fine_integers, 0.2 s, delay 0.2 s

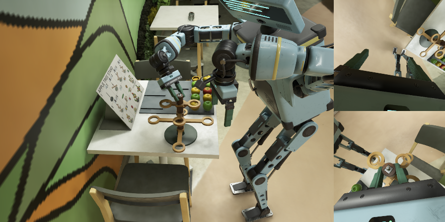R 488 -39 983, -34 57 -74, 86 51 0, 33. L 435 349 1176, 0 0 -100, 0 -100 0, 110. Base. Camera 726 1023 1749, -12 -78 -61, -98 20 -5
48823,-3898,98300,-12177,-21419,-4636,3255,43528,34946,117633,31407,18,-11,11000,0,0,0

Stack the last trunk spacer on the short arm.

48821,-3893,98118,-12173,-21348,-4624,4755,43512,34957,117641,31406,17,-7,11000,-5,-9,-1
